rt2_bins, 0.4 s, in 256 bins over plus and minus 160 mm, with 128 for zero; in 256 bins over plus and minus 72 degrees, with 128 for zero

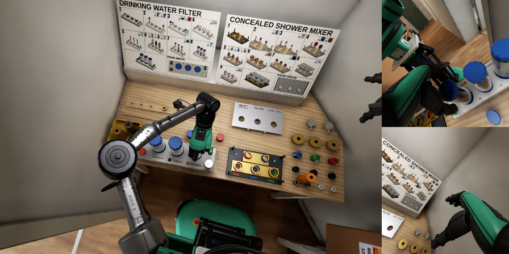R 586 -208 465, 21 0 -98, 98 0 21, 96, tips 15 -12 123, 21 106 124, 4 106 125, -13 107 122, -28 104 102. L 406 232 176, 0 -2 -100, 100 1 0, 67, tips 15 -6 124, 23 -87 125, 6 -88 125, -10 -40 66, -21 -39 60. Base. Camera 204 191 1023, 30 9 -95, 25 -97 -1

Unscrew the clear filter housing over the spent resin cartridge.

0 128 128 128 128 128 128 0 128 128 128 128 128 128 128 128 128 128 128 128 128 128 128 128 128 128 128 128 107 79 128 128 128 128 128 128 128 128 128 128 128 128 128 128 128 128 128 128
